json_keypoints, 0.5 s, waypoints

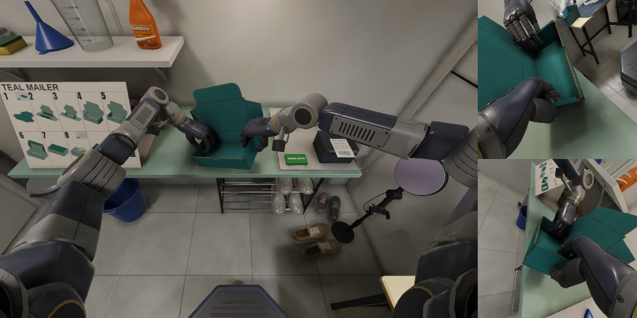R 552 -48 112, 14 5 -99, 46 88 11, 15, tips 16 35 122, 21 64 125, 4 65 124, -12 64 122, -28 71 109. L 621 142 33, 0 -9 -100, 12 99 -8, 6, tips 12 -43 123, 21 -62 123, 4 -67 125, -12 -69 121, -27 -69 109. Base. Head 0 49. Camera 112 0 561, 66 0 -75, 0 -100 0
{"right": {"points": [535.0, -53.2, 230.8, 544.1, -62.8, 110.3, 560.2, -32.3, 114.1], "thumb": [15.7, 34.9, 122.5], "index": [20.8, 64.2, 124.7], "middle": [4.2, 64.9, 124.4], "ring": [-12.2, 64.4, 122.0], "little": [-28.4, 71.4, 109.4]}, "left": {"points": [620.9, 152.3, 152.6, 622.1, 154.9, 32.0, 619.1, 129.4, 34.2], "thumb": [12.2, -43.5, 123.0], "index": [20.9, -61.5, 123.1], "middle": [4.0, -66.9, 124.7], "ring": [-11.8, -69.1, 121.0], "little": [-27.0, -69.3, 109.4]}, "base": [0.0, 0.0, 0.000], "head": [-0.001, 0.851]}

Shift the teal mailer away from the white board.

{"right": {"points": [520.5, -9.5, 224.4, 539.7, -9.4, 104.5, 565.3, 15.1, 114.3], "thumb": [14.8, 31.9, 123.4], "index": [20.7, 63.9, 124.8], "middle": [4.2, 63.8, 125.1], "ring": [-12.1, 62.7, 121.5], "little": [-27.6, 75.8, 109.7]}, "left": {"points": [642.1, 174.3, 149.2, 641.8, 176.0, 28.8, 640.2, 156.1, 30.2], "thumb": [22.2, -74.3, 105.9], "index": [21.0, -56.5, 122.1], "middle": [4.0, -59.0, 122.5], "ring": [-11.8, -63.1, 119.0], "little": [-27.6, -65.3, 108.9]}, "base": [0.2, 0.0, 0.000]}
